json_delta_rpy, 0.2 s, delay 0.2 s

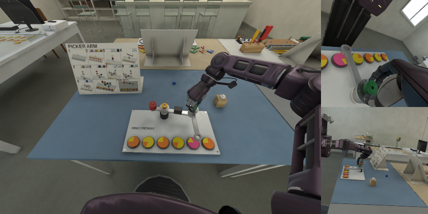R 468 -81 128, 0 0 -100, -70 71 0, 23, tips 14 21 104, 20 56 105, 5 56 105, -9 34 53, -17 33 47. Base. Camera 127 13 513, 62 12 -78, 19 -98 0

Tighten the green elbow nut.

{"arm": {"position": {"x": 0.2, "y": -0.3, "z": 0.1}, "rotation": {"roll": -0.2, "pitch": 0.1, "yaw": -21.7}, "grip": 0.10, "thumb": {"thumb_x": 0.4, "thumb_y": 3.1, "thumb_z": -1.2}, "ring": {"ring_x": 0.1, "ring_y": -0.1, "ring_z": -1.0}, "little": {"little_x": -0.1, "little_y": 0.5, "little_z": -1.1}}}
